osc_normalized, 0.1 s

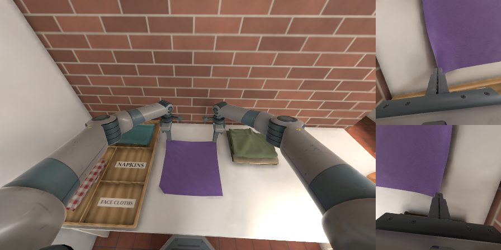R 724 -162 856, -7 0 -100, 100 -1 -7, 1. L 723 149 859, -7 0 -100, -100 2 7, 2. Base. Head 2 45. Camera 138 3 1588, 70 2 -71, 3 -100 0

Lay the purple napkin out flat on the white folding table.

[-0.029, 0.004, 0.000, 0.000, 0.000, 0.000, 0.97, -0.031, 0.004, 0.000, 0.000, 0.000, 0.000, 0.92, 0.029, 0.000, 0.000, 0.000, 0.000]
